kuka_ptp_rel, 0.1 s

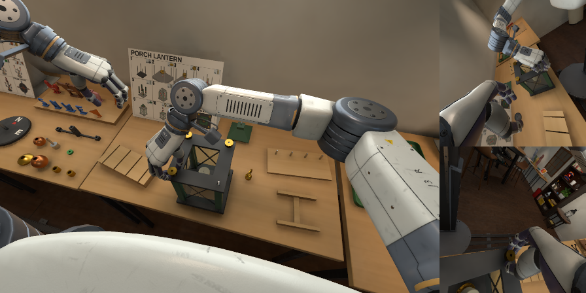R joints 78 -7 -90 83 108 -69 -58, 331 205 984, 1 -1 -100, -79 61 -1, 20, tips 15 29 124, 24 64 125, 6 64 126, -10 41 66, -22 39 59. L joints 79 88 -71 103 124 -80 -61, 426 395 1107, 0 0 -100, -25 97 0, 44, tips 15 -17 124, 24 -77 125, 6 -76 125, -10 -40 66, -21 -39 59. Torso joints 754. Base. Head 14 55. Camera 120 18 1455, 56 14 -82, 24 -97 0

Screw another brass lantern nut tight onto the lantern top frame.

R: PTP_REL {A1 1.25, A2 1.65, A3 -1.62, A4 4.03, A5 -5.68, A6 4.87, A7 12.81}
R: GRIP(3.6)
R: SET_thumb({thumb_x 0.5, thumb_y 4.7, thumb_z -1.9})
R: SET_index({index_x -0.9, index_y -2.8, index_z -0.9})
R: SET_middle({middle_x -1.0, middle_y -3.2, middle_z -1.0})
R: SET_ring({ring_x 0.0, ring_y 0.0, ring_z -1.0})
L: PTP_REL {A1 -0.02, A2 -0.09, A3 -0.02, A4 -0.13, A5 -0.01, A6 -0.02, A7 -0.04}
L: GRIP(43.7)
